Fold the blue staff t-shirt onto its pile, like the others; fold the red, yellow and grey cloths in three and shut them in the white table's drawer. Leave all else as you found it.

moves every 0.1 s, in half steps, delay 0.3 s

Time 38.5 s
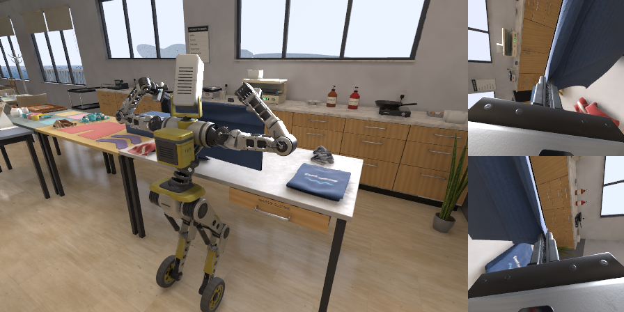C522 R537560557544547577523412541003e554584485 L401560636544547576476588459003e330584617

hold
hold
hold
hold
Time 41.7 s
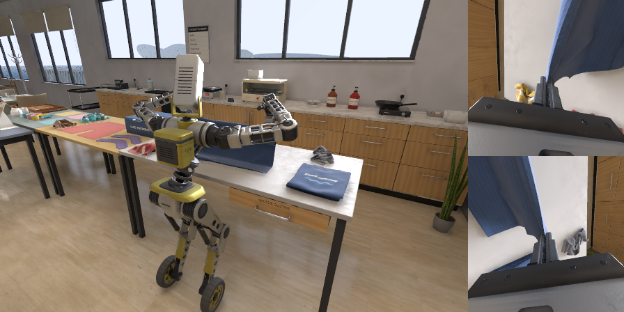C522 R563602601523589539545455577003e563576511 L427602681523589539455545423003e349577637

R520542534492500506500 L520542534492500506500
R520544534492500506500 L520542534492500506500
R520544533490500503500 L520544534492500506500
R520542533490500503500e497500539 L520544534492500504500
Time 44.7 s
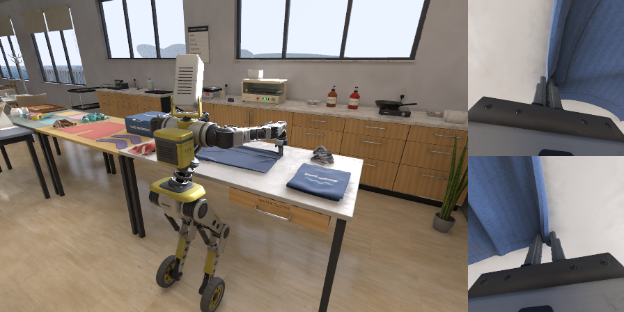C522 R585657639509598516549482585012e551593565 L449657718509598516450518415003e401594653

hold
hold
hold
hold
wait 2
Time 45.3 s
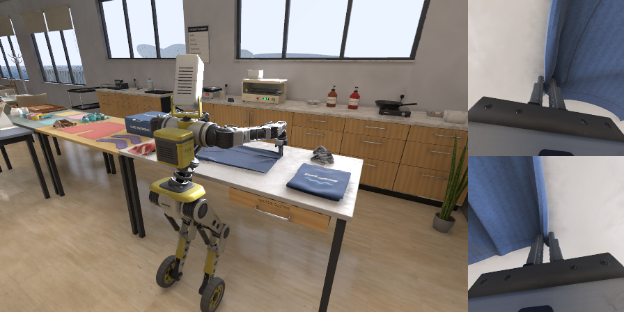C522 R585657639509598515549482585012e551593565 L449657718509598515450518415011e401594653

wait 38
R500500500500500500512 L500500500500500500512
R500496500 L500496500
R500492500500500500506 L500492500500500500516
R500484500 L500484500
R500474500 L500474500
R499460497 L499460497
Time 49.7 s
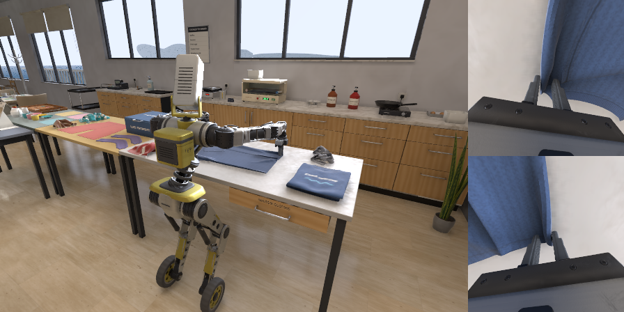C522 R585656639509598515549482585030e551593565 L449656718509598515450518415030e401594653

R498454495 L498454495
R499468496 L497470497
L498490499
hold
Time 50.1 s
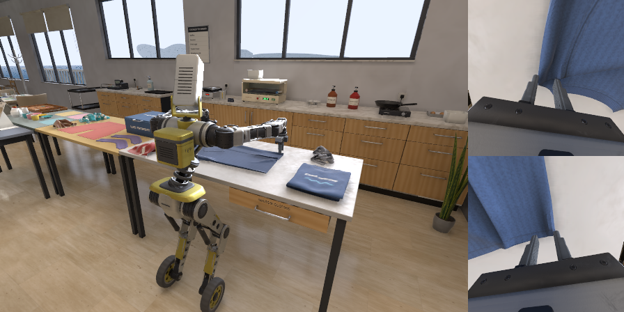C522 R585649638509598516549482585030e552590564 L449649718509598516450518415029e400591653

hold
R496480494498500499505 L501482492498500499503
R490460486497500501507 L502460482497500501507
R485442476 L500440470497500501500
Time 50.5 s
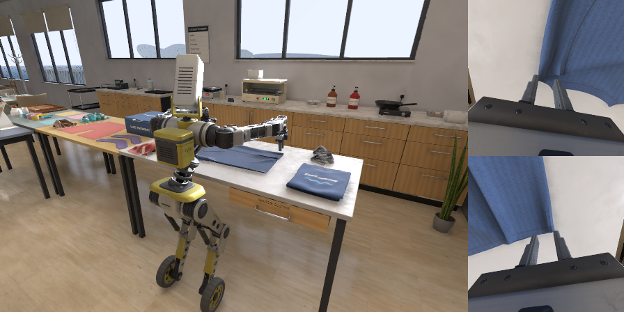C522 R585647638509598515549482585030e553588563 L449646718509598515450518415029e398589653

R483434471497502503504 L497434461497500503504
R480438467495500502500 L495440454497500503500
R477450464495500502500 L494452451495500502503
R474462459495500502500 L493460449
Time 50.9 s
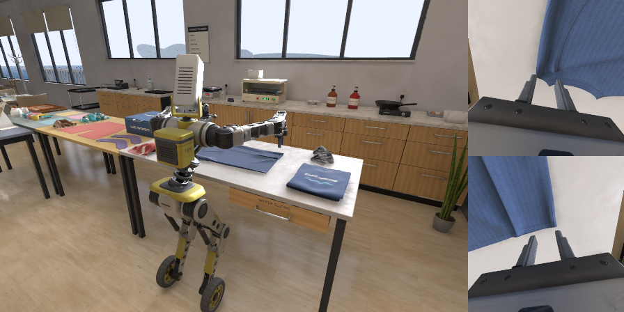C522 R582637634508599514550484585041e555584559 L449637713508599514450516415041e395585653

R473466457497500503505 L492464444495500502500
R469468455497500503500 L489468441495500502500
R468470453494500504503e510480459 L488470438495500502505
R467472450 L487472436495500502500
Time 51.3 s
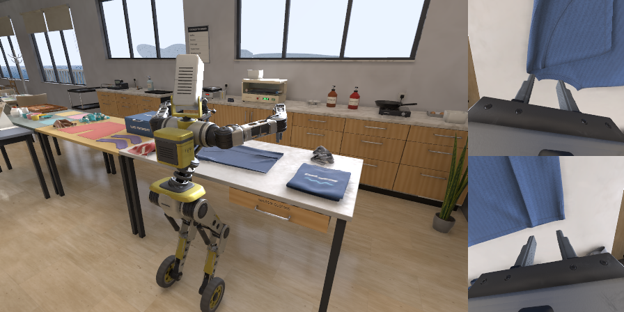C522 R577626626507599511550487586046e558579551 L447626701506599512450513415043e387580652

R465474448495500502500 L486474431495500502503e467484491
R462476444495500502500 L484476426495500502500e462482487
R460478444494500504505 L480478425493500502500
R459480443494500504500 L477482422493500502500
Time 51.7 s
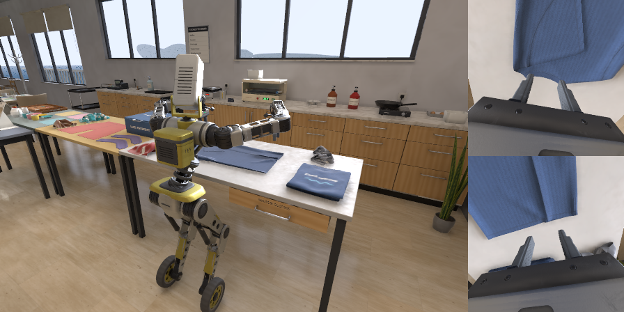C522 R569620615505600508550491586049e561575541 L444619687504600508450509414052e379577651

R457482440495500502500 L478484418495500502505
R453486435495500502500 L476486413495500502500
R454488433495500502505 L476488413495500502500
R454492437497500503500 L474492417495500502500
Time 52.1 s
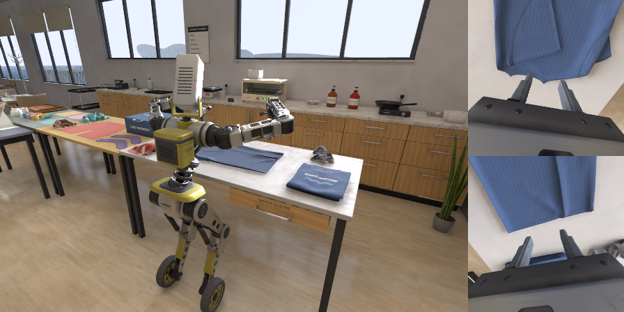C522 R560615602503600504550495586054e562574530 L439615670503600505449506414057e371574648

R459496443496500505500 L476494424495500502503
R467498455 L481496438495500502500
R477498469497500501500 L488500456
R489500483497500501500 L493500476
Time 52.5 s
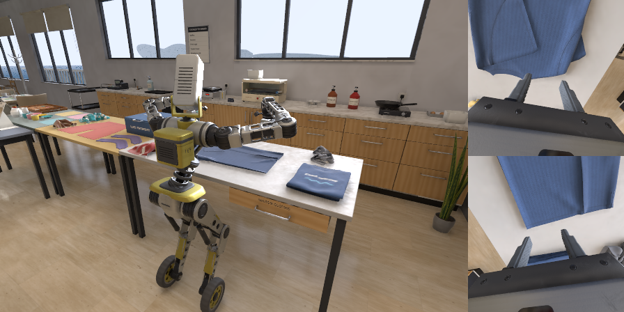C522 R550612588501600502550498586059e563575520 L433612651501600502449503414060e363574645

R496500494
hold
hold
B498500500
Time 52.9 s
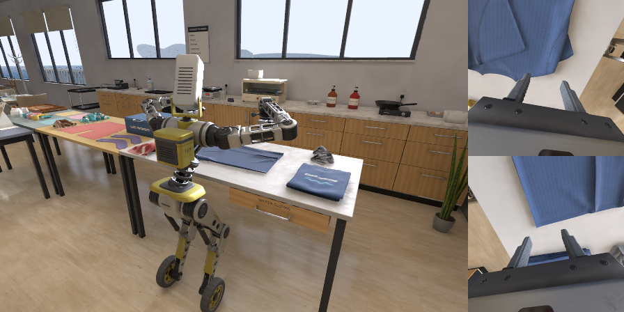C522 R546612582500600500551500586059e563576514 L431612643500600501449501414059e360574643

B492500500
B480500500
B466500500
L499498497500500500500 B453500500
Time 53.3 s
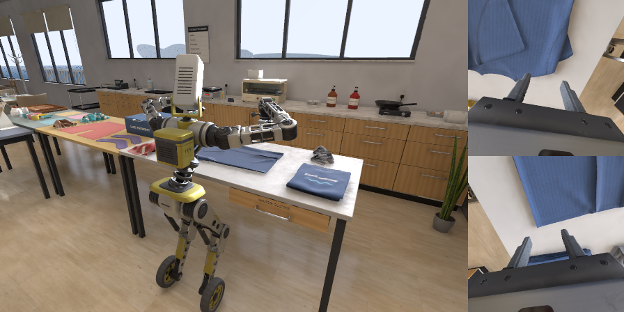C522 R545612582500600500550500586059e563576514 L431612643500600500449500414059e360574643

B445500500
L499500497 B442500501
B443500501
B447500500
